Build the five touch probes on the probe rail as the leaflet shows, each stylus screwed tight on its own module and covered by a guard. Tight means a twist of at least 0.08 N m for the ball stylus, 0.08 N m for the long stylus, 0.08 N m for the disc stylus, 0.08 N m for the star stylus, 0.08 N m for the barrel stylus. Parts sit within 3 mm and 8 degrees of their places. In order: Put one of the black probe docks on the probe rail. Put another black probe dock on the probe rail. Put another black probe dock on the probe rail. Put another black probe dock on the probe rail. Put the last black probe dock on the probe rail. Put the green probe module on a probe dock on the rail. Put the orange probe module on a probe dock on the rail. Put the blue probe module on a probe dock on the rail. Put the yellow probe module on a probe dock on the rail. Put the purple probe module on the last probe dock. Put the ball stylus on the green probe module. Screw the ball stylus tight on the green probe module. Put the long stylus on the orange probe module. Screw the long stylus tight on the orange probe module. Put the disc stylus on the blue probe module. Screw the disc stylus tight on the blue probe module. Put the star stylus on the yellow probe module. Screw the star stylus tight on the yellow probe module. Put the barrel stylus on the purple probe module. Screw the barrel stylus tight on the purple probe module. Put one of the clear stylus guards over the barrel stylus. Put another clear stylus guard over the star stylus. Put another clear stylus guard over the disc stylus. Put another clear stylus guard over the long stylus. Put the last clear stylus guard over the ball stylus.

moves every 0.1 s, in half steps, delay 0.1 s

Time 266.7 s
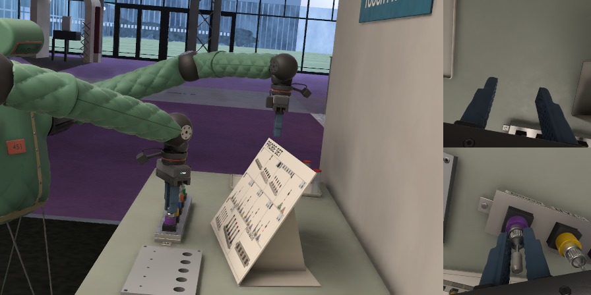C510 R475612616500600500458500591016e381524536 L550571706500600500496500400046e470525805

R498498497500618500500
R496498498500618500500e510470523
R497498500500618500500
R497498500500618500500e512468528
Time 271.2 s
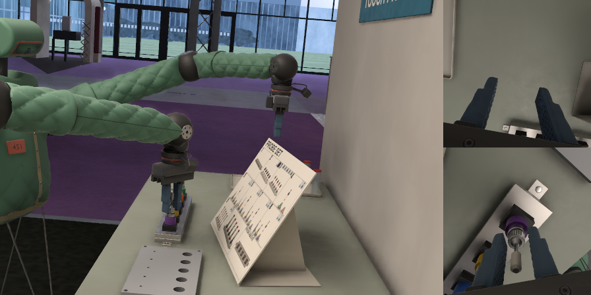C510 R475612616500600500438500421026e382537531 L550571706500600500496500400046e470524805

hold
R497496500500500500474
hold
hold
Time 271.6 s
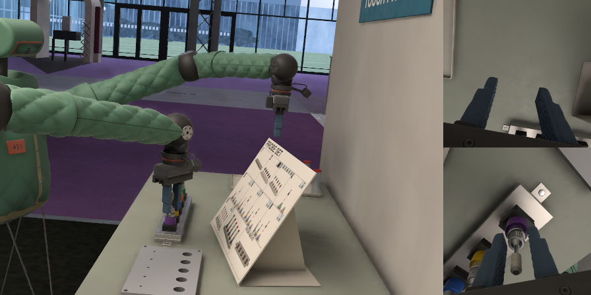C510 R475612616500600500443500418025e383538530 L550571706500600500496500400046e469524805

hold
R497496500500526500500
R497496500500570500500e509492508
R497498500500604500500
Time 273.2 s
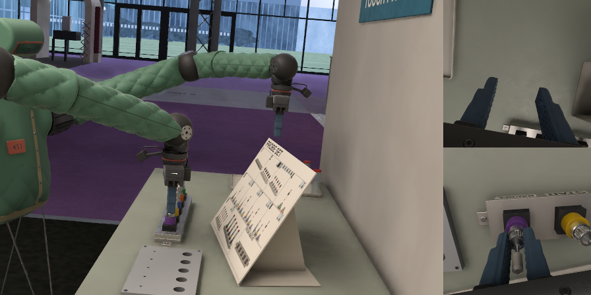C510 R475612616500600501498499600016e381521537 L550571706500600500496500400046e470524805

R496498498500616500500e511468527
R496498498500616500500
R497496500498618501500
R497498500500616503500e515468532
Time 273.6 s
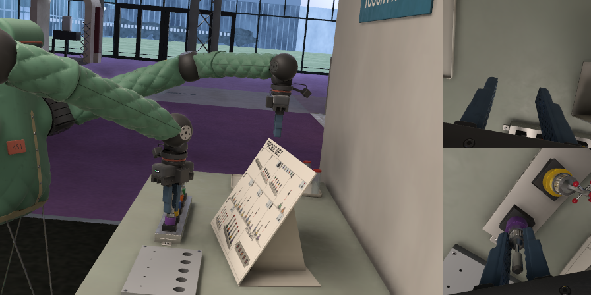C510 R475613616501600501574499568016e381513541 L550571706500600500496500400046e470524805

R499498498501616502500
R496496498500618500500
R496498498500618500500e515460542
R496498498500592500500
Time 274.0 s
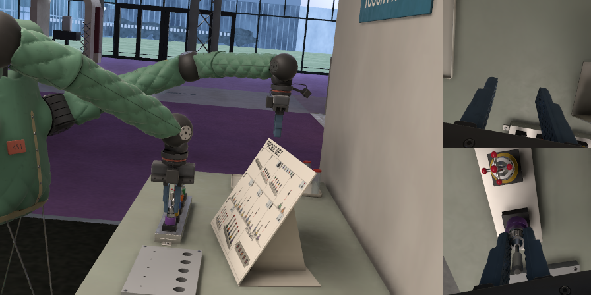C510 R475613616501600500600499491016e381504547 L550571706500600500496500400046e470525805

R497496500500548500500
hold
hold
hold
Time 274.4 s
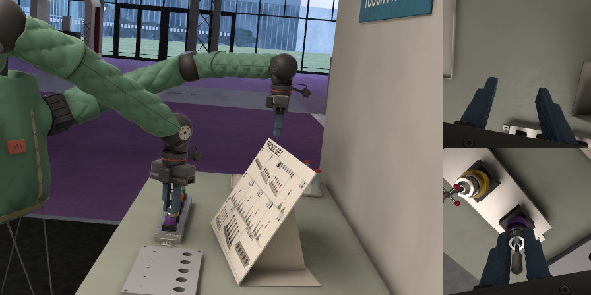C510 R475613616501600500588499452016e381499552 L550571707500600500496500400046e470524805

R496496498500502500518
hold
hold
R499498498500500500500
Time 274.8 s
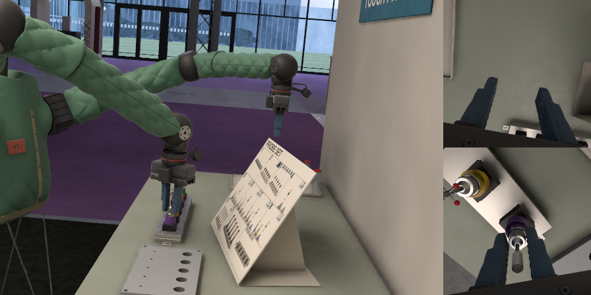C510 R475612616501600500587500452033e381499552 L550571706500600500496500400046e470524805

R499492498 L497492502
R499480498 L497486512
R499454498 L496484534500500500496
R501428494 L494488563
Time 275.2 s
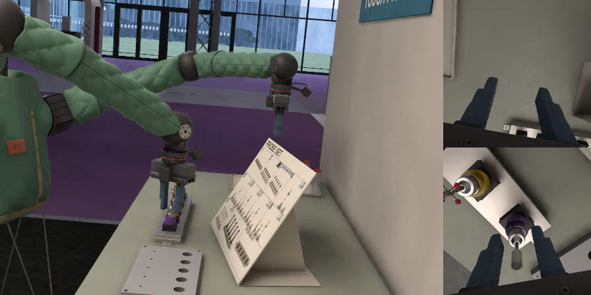C510 R475611616500600500587500452034e380498552 L550570708500600500496500400046e469524806

R507406489 L494498589e483518549
R512398483 L493510603e479522557
R520396477 L493520603e478528559
R527398466 L495528603e476536560
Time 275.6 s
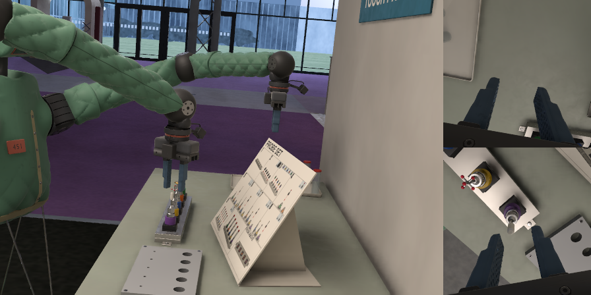C510 R476594614501600500587500452034e374493551 L550570724500600500496500400042e464527818

R533404458 L494532599e477536554
R540410450 L494538599e476534553
R548414444 L493544597
R549422440 L495550593
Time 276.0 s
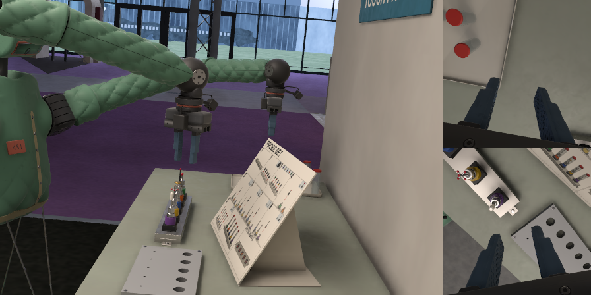C510 R484574606500600500587500452034e371491552 L549577746500600500496500400042e457534833

R555430434500500500500e538526503 L493560587
R559438430e547540495 L495568578
R563448425e554538503 L496568559
R564454423 L496564539
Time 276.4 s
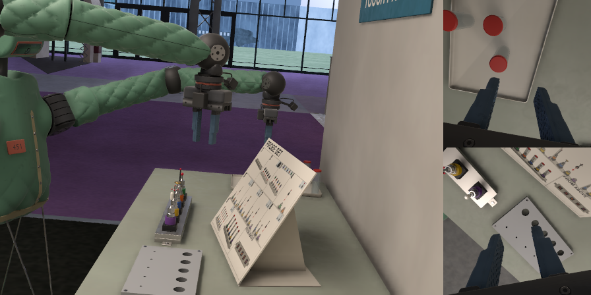C510 R495559593500600501588500452034e374494551 L549590764500600500496500400042e450543844

R566460422 L493554523
R564466423 L497534510
R561472426 L497516502
R555480434
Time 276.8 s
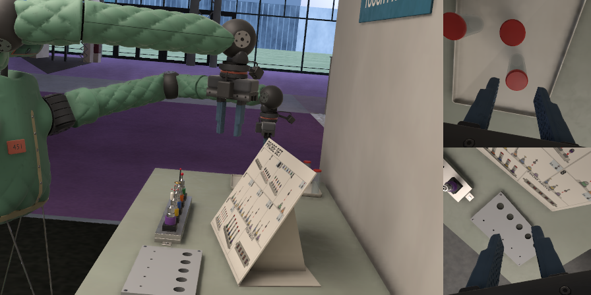C510 R509551577500600501588501452034e383498554 L549602770500600500496500400042e448548848

R540488450
R525492467
R511494481
hold
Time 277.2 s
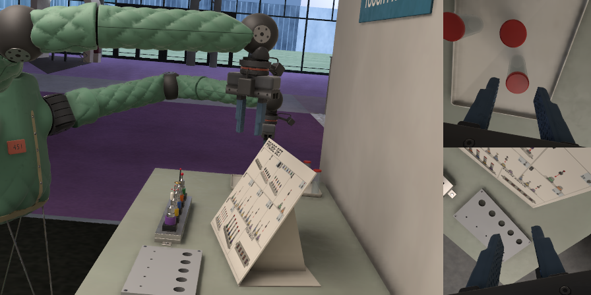C510 R519548566500600501588501452034e391502557 L549603770500600500496500400042e448549849

R498498497
hold
R499498498
hold
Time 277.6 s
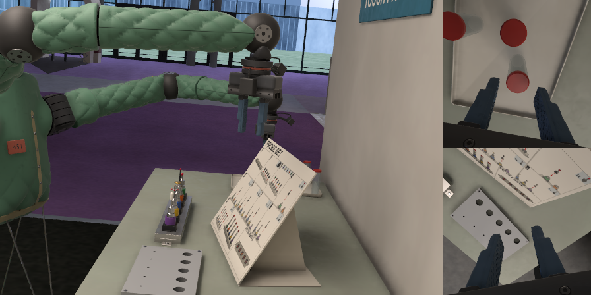C510 R519548565500600500588500452034e392503557 L549603770500600500496500400042e448549849

hold
L498496497
hold
hold
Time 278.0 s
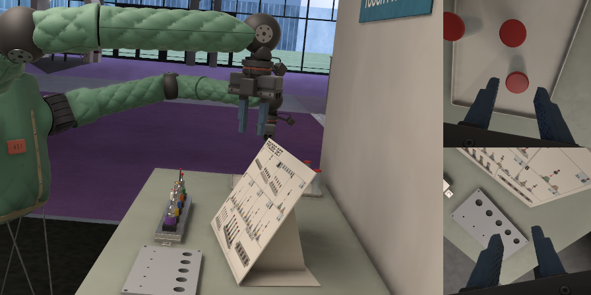C510 R520548565500600500588500452034e392503557 L549603770500600500496500400042e448549849

hold
L497516500e513500487
L497536500e513508490
L497550500e514512489
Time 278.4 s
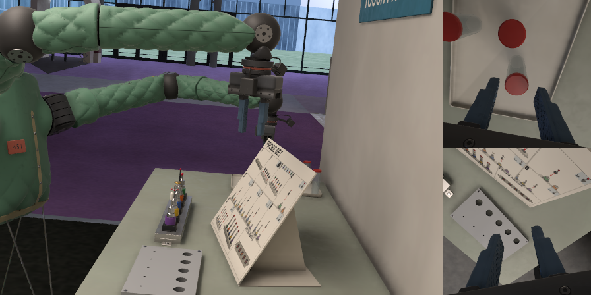C510 R520548565500600500588500452034e392503557 L549605770500600500496500400042e448548849

L497552500e514514489
L496538498
L496514498
L496502498
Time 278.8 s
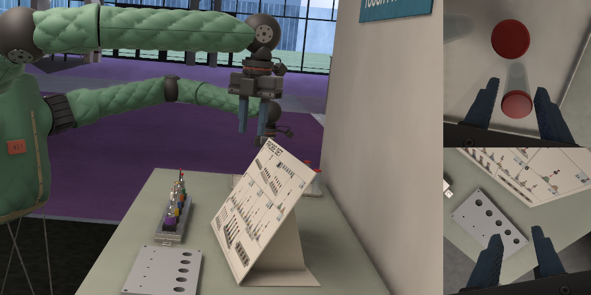C510 R520548565500600500588500452034e392503558 L549615770500600500496500400042e449551849

hold
hold
L500494500500500500460
L499496498500500500460
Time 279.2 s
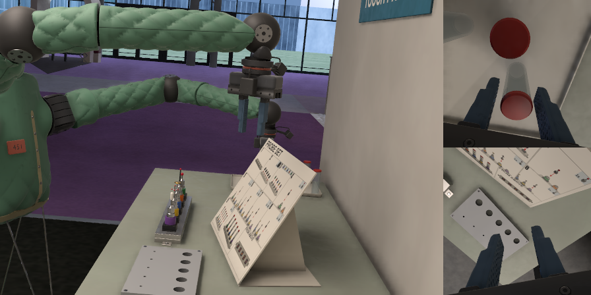C510 R520548565500600500588500452034e392503557 L548615770500600500496500400042e449551849

L497496500500500500460
L496496498502500499466
hold
hold
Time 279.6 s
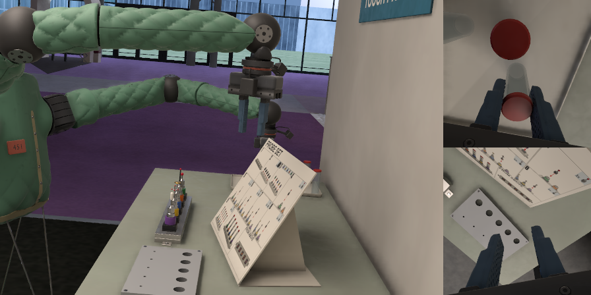C510 R520548565500600500588500452034e392503557 L549615770500600500496500400029e449551849

L497492500
L497480500
L496464498
L490440485
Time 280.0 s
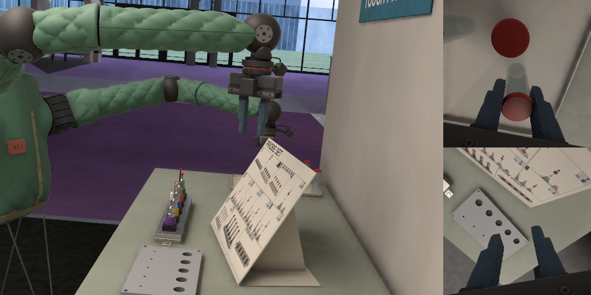C510 R520548565500600500588500452034e392503557 L549613770500600500496500400029e449551849

L484420470e514472479
R496498498 L472416443500500500500e521462468
L462422420e524462463
L454440406e529470459
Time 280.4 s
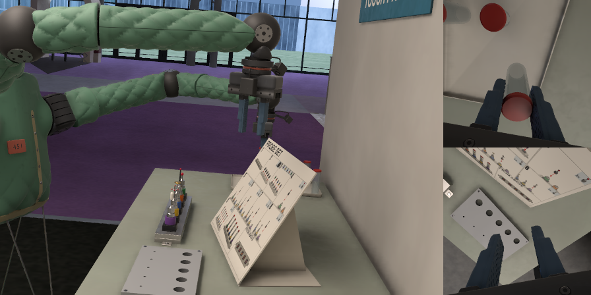C510 R520548565500600500588500452034e392502557 L545599762500600500496500400029e449546847

L452452401e532470454
L449460397e533470451
L448466396e534470447
L447470394e536472443
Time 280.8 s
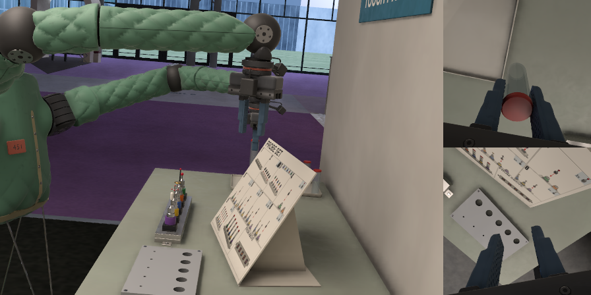C510 R520548565500600500588500452034e392503558 L535590741500600501496501400029e453539840

L448474393e538472439
L448478393e539474436
L448482393e539474430
L448484393e538472426
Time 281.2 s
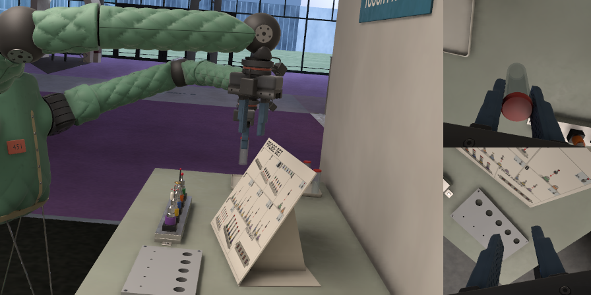C510 R520548565500600500588500452034e392502558 L524585719500600501496501400029e458533830

L448484393e537474425
L447484391e538474419
L447488394e536478417
L447488391e536478410
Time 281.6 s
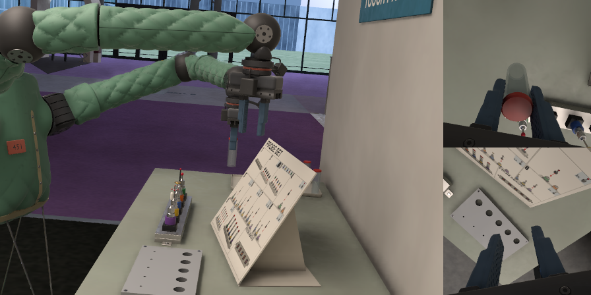C510 R520548565500600500588500452034e392502558 L514583698500600501496501400029e464526817

L447490391e533478407
L447490391e531480404
L446492390e530482399
L448494393e527484399
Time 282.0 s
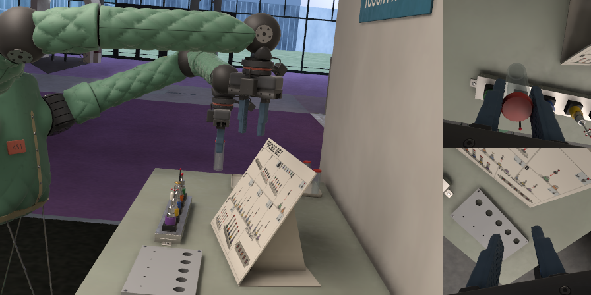C510 R520548565500600500588500452034e392502558 L503581675500600501496501400029e470520800

L447494391e525486396
L448494396e520490397
L447496391e518492391
L448498393e515494391
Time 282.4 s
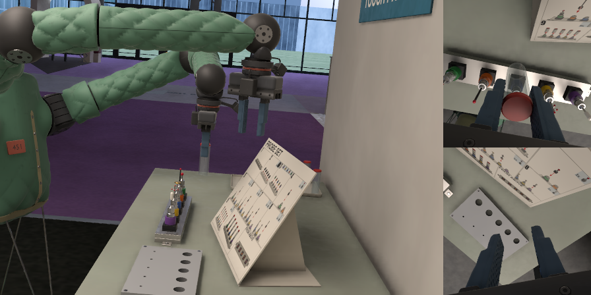C510 R520548565500600500588500452034e392502558 L493581653500600501496501400029e473515780

L447498394e513498388
L447498394e508500389
L450500399e504502392
L457500411e502506403
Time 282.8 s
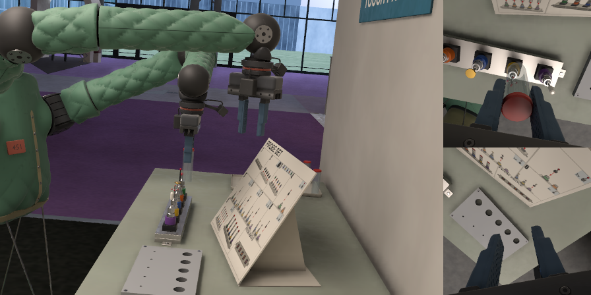C510 R520548564500600500588500452034e392502558 L482581630500600501496501400029e474512759

L463498427e501510418
L474498452e502512442
L483498472e503512462
L491496489
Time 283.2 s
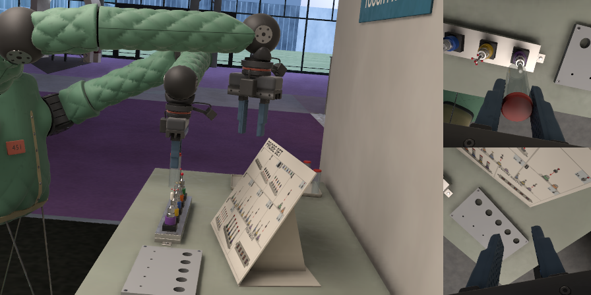C510 R519548564500600501588500452034e392502558 L475582616500600501496501400029e473511743

hold
hold
hold
hold
hold
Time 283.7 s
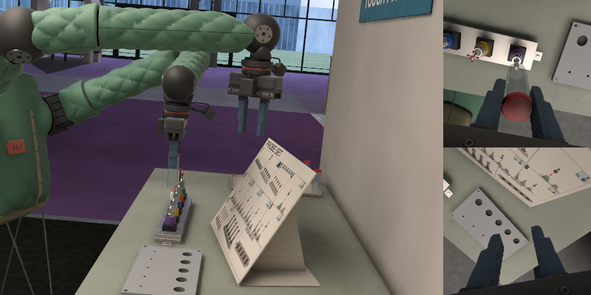C510 R519548564500600500588500452034e392502558 L475582615500600500496500400029e473511741

L499498506
hold
hold
hold
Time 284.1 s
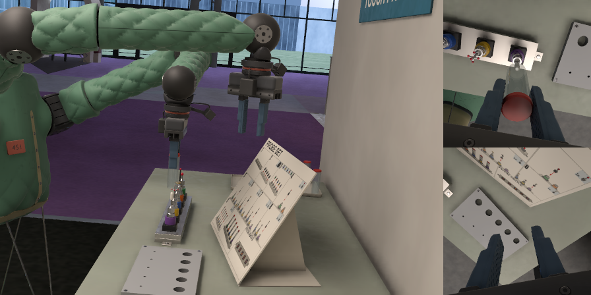C510 R519548564500600501588500452034e392502558 L475582616500600500496500400029e473511742

L500512503
L498532501
L497552502
L497564502e517538486
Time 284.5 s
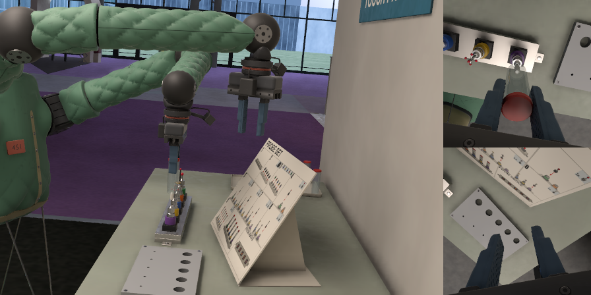C510 R519548564500600500588500452034e392502558 L475587615500600500496500400029e474512741

L500558503e516534488
L500544503497500500500e514532489
L498530504
L498520504
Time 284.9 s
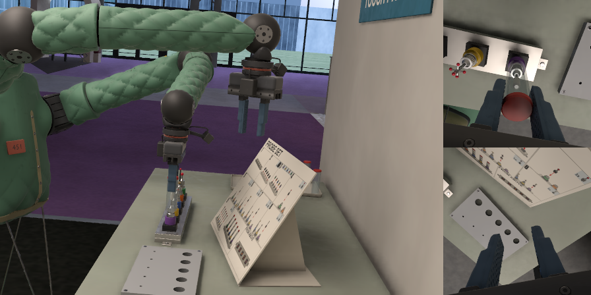C510 R520548564500600501588500452034e392502558 L475598616500600500496500400029e476517740

L498512501
L498510501
L500506503
hold
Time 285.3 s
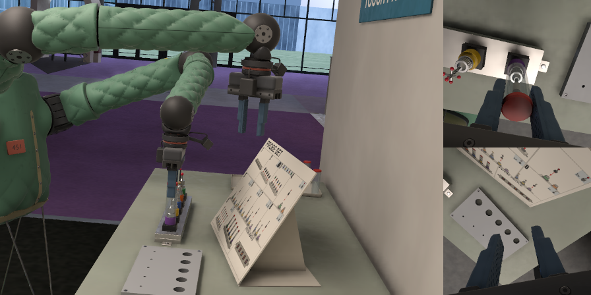C510 R519548564500600501588500452034e392502558 L475602616500600499496499400029e477519740

hold
hold
L497500502502500499514
hold
hold
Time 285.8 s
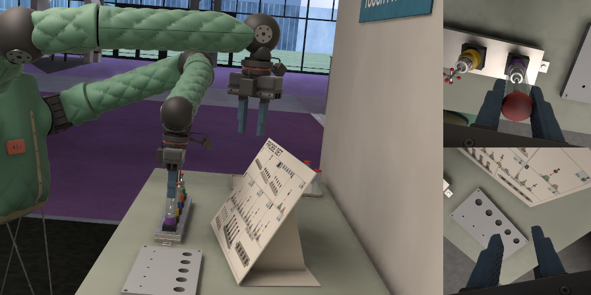C510 R519548564500600500588500452034e392502558 L475602616500600499496499400029e477519740

hold
L500496503
hold
L500488503
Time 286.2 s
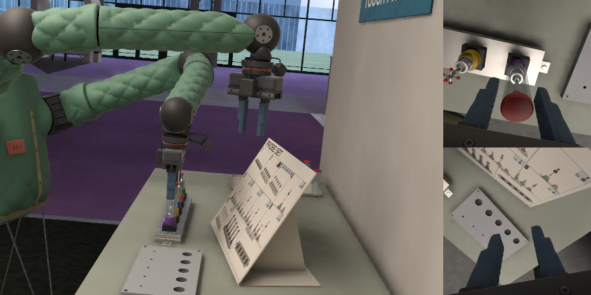C510 R520548564500600501588500452034e392502558 L475602616500600500496500400043e477519740

L500476503
L498456501
L497438502e493484498
L503432513e492482509
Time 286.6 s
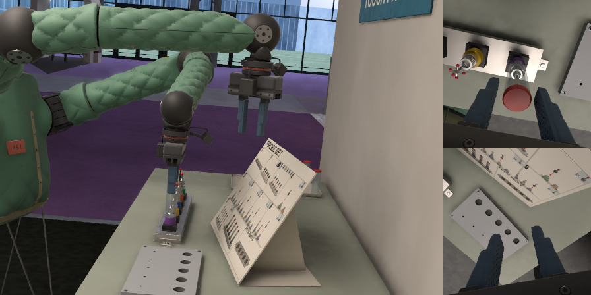C510 R520548564500600500588500452034e392502558 L475596616500600500496500400043e476518740

L515446534e498492527
L531464562e505504552
L544476585e509510572
L552486597e509518582
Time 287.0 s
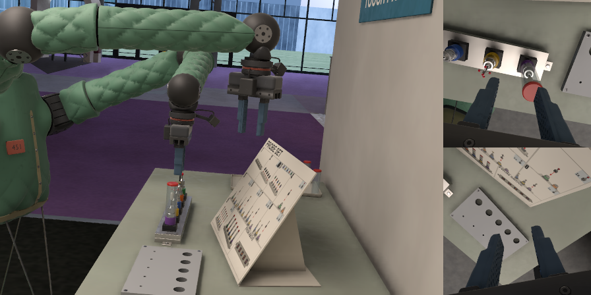C510 R519548564500600501588500452034e392502558 L479587624501600500496500400043e475513748

L554490603e507520586
L553492601e505522583
L553494601e502524583
L552498604e499528582
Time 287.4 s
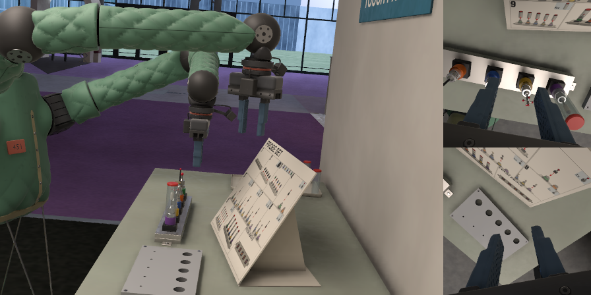C510 R520548564500600500588500452034e392502558 L491585645500600499496499400043e475515767

L554500603e497528579
L554500603e497530577
L554502603e493528575
L554504603e492530570
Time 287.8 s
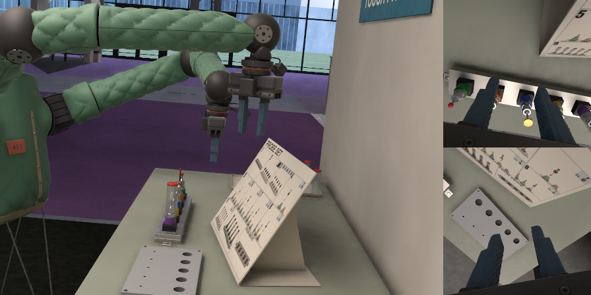C510 R520548565500600500588500452034e392502558 L503586666500600499496499400043e473519787

L553504601e491532566
L553504601e490534564
L553504601e488532558
L553504599e487530554
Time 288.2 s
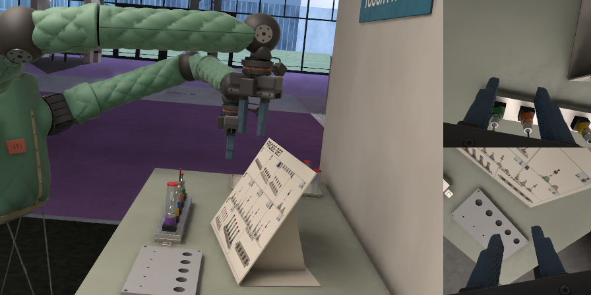C510 R520548565500600500588500452034e392502558 L514587687500600499496499400043e470524804

L554506600e487534554
L553508601e487532548
L553508601e485530548
L553506599e489528537
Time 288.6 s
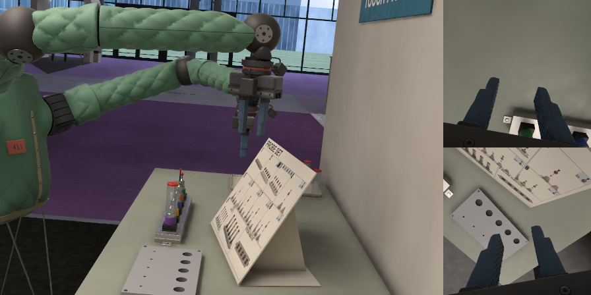C510 R520548565500600500588500452034e392502558 L526589707500600499496499400043e465530818

L553508601e489532537
L553510601e488526533
L553510601
L552508597
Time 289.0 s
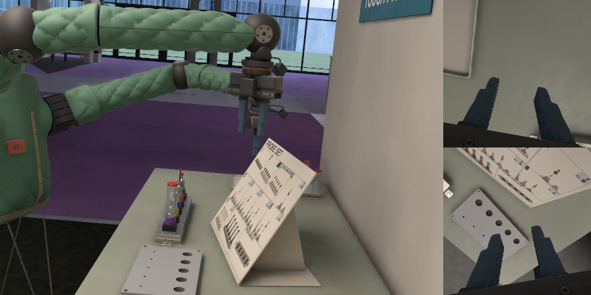C510 R520548565500600500588500452034e392502558 L538592729500600499496499400043e460535829

L552510597e495526519
L552512597e494522518
L552512597e497520512
L550516598e499520508
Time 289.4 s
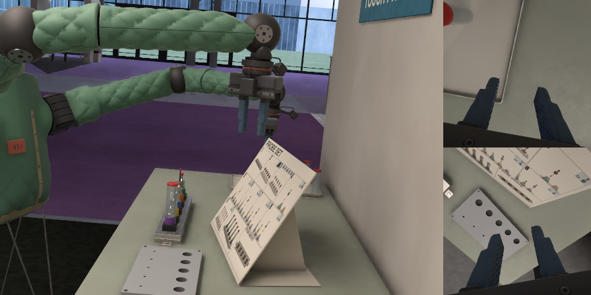C510 R520548565500600500588500452034e392502557 L549595749500600499496499400043e457540836

L552518597e502518503
L547520588
L539518574
L527518553
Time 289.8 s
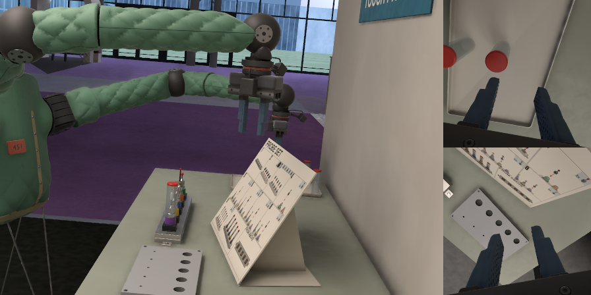C510 R520548565500600500588500452034e392503557 L560599768500600499496499400043e454544840

L515514532
L507510515
hold
hold
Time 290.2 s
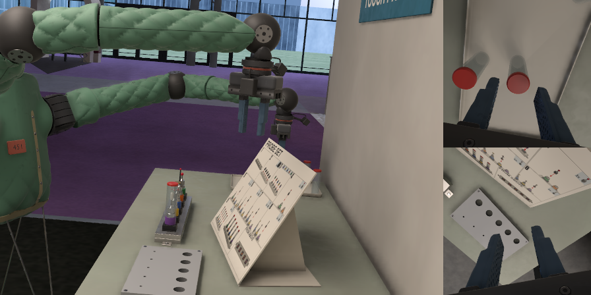C510 R520548565500600500588500452034e392503557 L563603775500600500496500400043e454547842

hold
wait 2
L495496497
hold
L496494495
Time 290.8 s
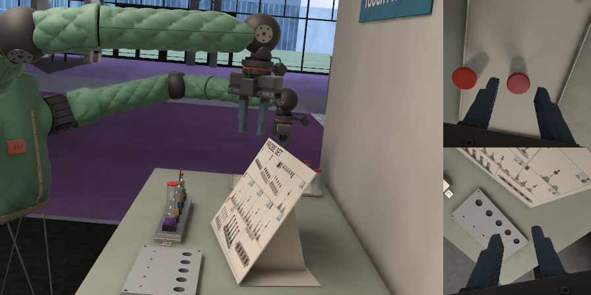C510 R520548565500600500588500452034e392503557 L563603774500600500496500400043e454547842

hold
hold
L497516500
L497538500e516508485
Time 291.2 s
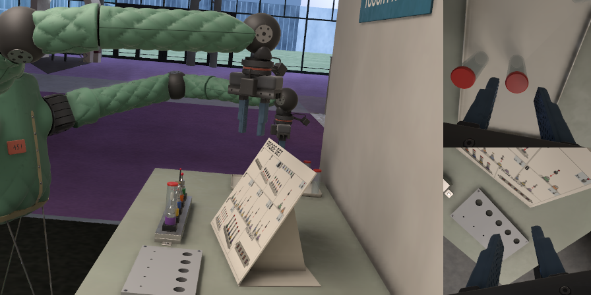C510 R520548565500600500588500452034e392503557 L563603774500600500496500400043e454547842

L497552500
L498550497500500500500
L496536498
L496516498
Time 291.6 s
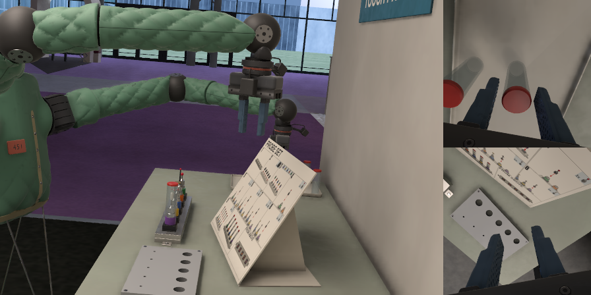C510 R520548565500600500588500452034e392503557 L563614774500600500496500400043e455549842

L497502500
hold
hold
L497496500500500500460
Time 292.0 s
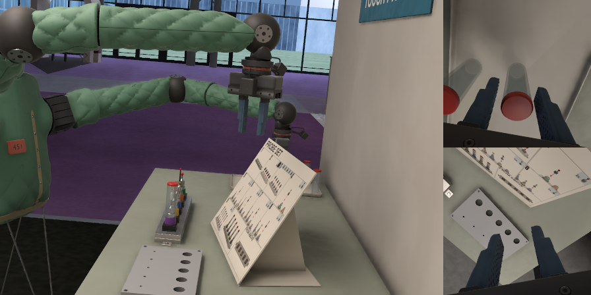C510 R520548565500600500588500452034e392503557 L563615774500600500496500400043e455550842

L497496500500500500460
L496496498500500500461
hold
L499492498
L499482498
